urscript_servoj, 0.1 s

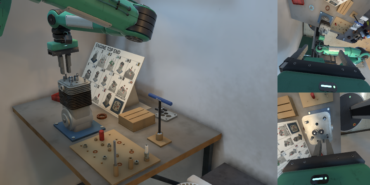R joints 62 29 -92 121 61 -90 17, 392 -54 244, 0 0 -100, -97 24 0, 16. L joints 112 -3 -119 50 -27 103 -135, 604 -60 558, -55 -7 -83, -1 -100 9, 110. Torso joints 821. Base. Camera -347 -987 610, 74 56 -38, 60 -80 -1
servoj([1.0873, 0.4998, -1.6055, 2.1167, 1.0623, -1.5640, 0.2967]) # right
rq_move(218) # right
servoj([1.9476, -0.0607, -2.0763, 0.8812, -0.4733, 1.7945, -2.3556]) # left
rq_move(0) # left
set_torso([0.821])
set_base([0.000, 0.000, 0.0000])

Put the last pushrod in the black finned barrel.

servoj([1.1087, 0.5656, -1.6000, 2.1863, 1.0938, -1.5722, 0.2624]) # right
rq_move(206) # right
servoj([1.9475, -0.0617, -2.0765, 0.8812, -0.4734, 1.7937, -2.3547]) # left
set_base([0.000, 0.000, 0.0001])
